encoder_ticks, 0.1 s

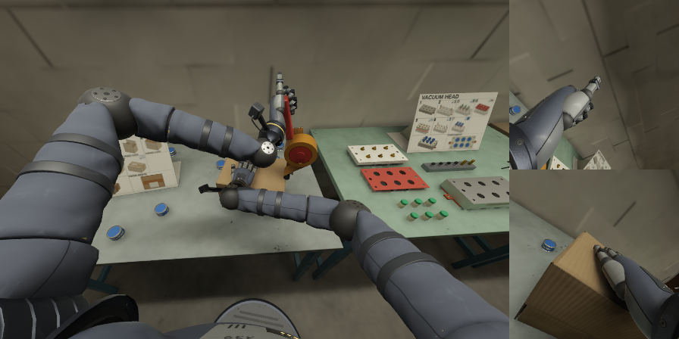R joints 59 -4 -93 77 2 -82 93, 565 135 924, 35 0 -94, 94 -1 35, 30, tips 55 104 75, 27 143 97, 4 154 102, -18 144 98, -40 123 85. L joints 99 21 -114 105 -21 -72 -139, 632 -47 1288, 53 -78 33, -83 -56 1, 0, tips 67 -95 79, 22 -50 78, 5 -43 72, -12 -40 70, -29 -46 73. Torso joints 782. Base. Head 9 47. Camera 126 11 1494, 67 11 -73, 16 -99 0
2724,1999,992,2927,2070,1116,3106,30,55,104,75,27,143,97,4,154,102,-18,144,98,-40,123,85,3177,2286,755,3238,1812,1224,471,0,67,-95,79,22,-50,78,5,-43,72,-12,-40,70,-29,-46,73,782,0,0,2048,2151,2583

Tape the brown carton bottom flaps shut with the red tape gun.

2720,1998,1001,2910,2105,1132,3088,15,54,104,75,27,138,103,5,143,112,-17,138,104,-40,123,85,3183,2318,744,3251,1803,1246,472,0,66,-96,80,22,-49,75,5,-45,68,-12,-41,66,-29,-45,72,782,0,0,2048,2151,2583
